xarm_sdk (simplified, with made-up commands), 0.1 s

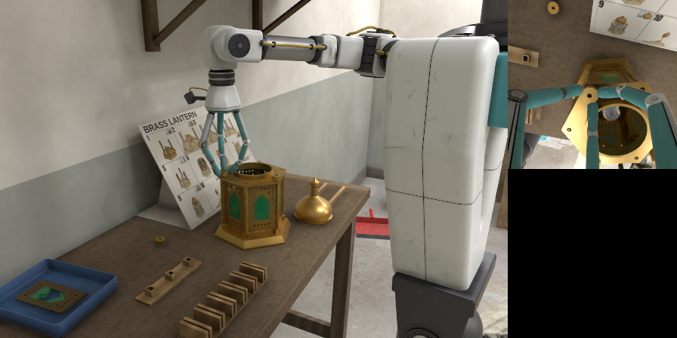R 555 -193 178, -1 0 -100, -13 -99 0, 19, tips 0 -21 199, 11 8 200, -11 7 199. Base. Camera -82 499 511, 59 -74 -33, -79 -62 -1
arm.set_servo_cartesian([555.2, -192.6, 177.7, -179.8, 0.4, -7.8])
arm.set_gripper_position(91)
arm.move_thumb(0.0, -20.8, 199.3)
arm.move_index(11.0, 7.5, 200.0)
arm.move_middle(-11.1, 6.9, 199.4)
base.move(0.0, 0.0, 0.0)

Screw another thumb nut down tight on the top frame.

arm.set_servo_cartesian([556.0, -188.7, 181.5, -179.6, 0.2, 20.7])
arm.set_gripper_position(102)
arm.move_thumb(0.0, -23.2, 199.2)
arm.move_index(11.8, 6.9, 199.7)
arm.move_middle(-11.5, 7.0, 199.1)
